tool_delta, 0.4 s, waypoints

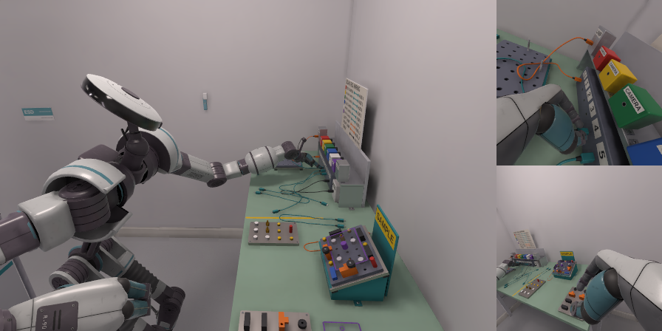R -209 378 347, 5 71 70, 99 -13 7, 13, tips 22 34 153, 23 81 155, 8 54 93. L 405 733 1645, 81 56 -18, -1 -29 -96, 0, tips 23 -45 152, 24 -72 154, 9 -55 78. Base. Camera 786, -1 40 92, 100 4 0

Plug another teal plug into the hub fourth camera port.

R499501501500500500501t500499499i500500500m500499500 L501503509499499501501t503482493i503519493m500500500 B500500500
